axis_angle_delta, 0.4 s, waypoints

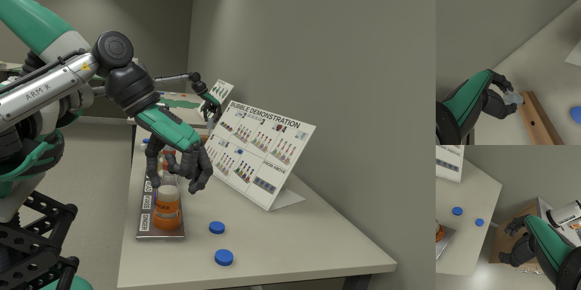R 442 -399 1019, 0 0 -100, 98 -21 0, 47, tips 15 15 124, 24 78 125, 6 78 125, -10 40 66, -21 39 59. L 712 494 930, 0 0 -100, -100 0 0, 27, tips 15 -24 124, 24 -65 125, 6 -66 125, -10 -42 57, -22 -41 51. Base. Camera 385 -835 1231, 26 92 -30, 96 -24 12

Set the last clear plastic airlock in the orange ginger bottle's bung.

right position: 0.0 0.0 0.0; gripper: 4.8; thumb: 0.0 -0.1 0.0; index: 0.0 0.1 0.0; middle: 0.0 0.1 0.0; ring: 0.0 0.0 0.0; little: 0.0 0.0 -0.1
left position: -2.8 -7.7 3.4; rotation: -0.13 -0.13 -0.98 1.1; gripper: 1.2; thumb: 0.1 -2.0 -0.6; index: -0.1 0.9 -0.3; middle: 0.0 1.0 -0.3; ring: -0.1 0.0 -0.1; little: 0.0 0.0 0.0
